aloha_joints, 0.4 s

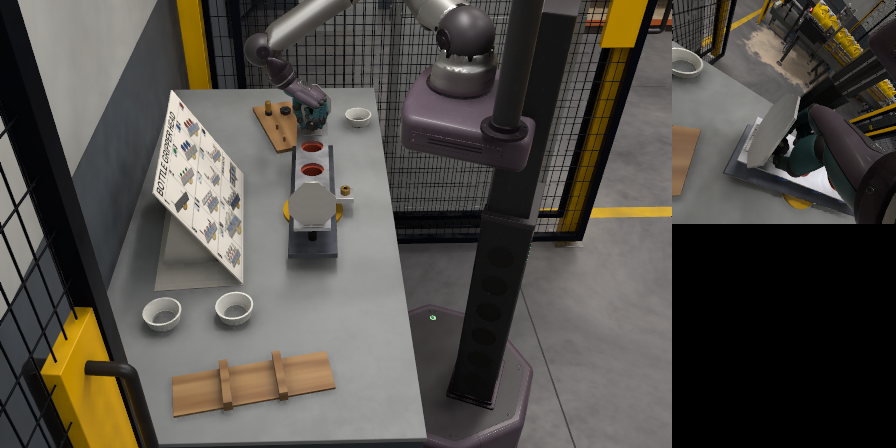R joints 43 83 62 90 -67 96 -157, 437 -77 152, -1 0 -100, -95 -30 1, 16, tips 12 26 125, 17 69 125, 6 45 70, -9 41 63, -22 41 56. Torso joints 865. Base. Camera -146 1282 1033, 27 -72 -63, -93 -36 0
[0.756, 1.447, 1.080, 1.569, -1.167, 1.684, -2.748, 0.16, 0.012, 0.026, 0.125, 0.017, 0.069, 0.125, 0.006, 0.045, 0.070, -0.009, 0.041, 0.063, -0.022, 0.041, 0.056, 0.865, 0.000, 0.000, 0.000]

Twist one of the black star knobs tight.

[0.757, 1.446, 1.081, 1.570, -1.167, 1.684, -2.748, 0.24, 0.016, 0.021, 0.125, 0.014, 0.074, 0.125, 0.006, 0.045, 0.069, -0.009, 0.041, 0.063, -0.021, 0.041, 0.056, 0.865, 0.000, 0.000, 0.000]
